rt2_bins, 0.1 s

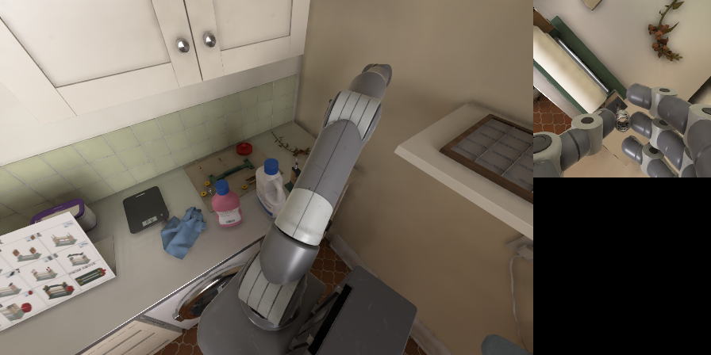R 263 -690 271, 26 4 -96, 44 -90 9, 13, tips 0 -18 176, 30 13 178, 0 18 179, -30 11 178. Base. Head -49 49. Camera -9 97 861, 43 -49 -76, -75 -66 0

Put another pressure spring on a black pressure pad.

0 127 128 124 128 128 128 255 128 128 128 128 128 128 128 128 128 128 128 128 128 128 128 128 128
